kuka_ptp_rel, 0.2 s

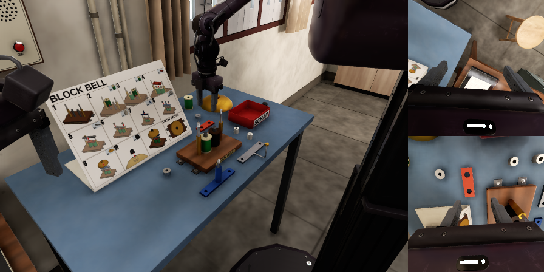R joints 74 54 -108 95 -60 -12 63, 431 -275 933, 0 0 -100, -92 40 0, 58. L joints -32 124 12 100 -60 24 120, 450 440 1158, 0 0 -100, 0 100 0, 110. Torso joints 920. Base. Camera 180 572 1382, 25 -79 -56, -96 -29 0

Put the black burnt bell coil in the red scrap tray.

R: PTP_REL {A1 3.52, A2 0.65, A3 0.30, A4 7.93, A5 -4.25, A6 -1.15, A7 7.14}
L: PTP_REL {A1 -0.17, A2 0.02, A3 0.04, A4 -0.06, A5 0.10, A6 -0.03, A7 0.03}
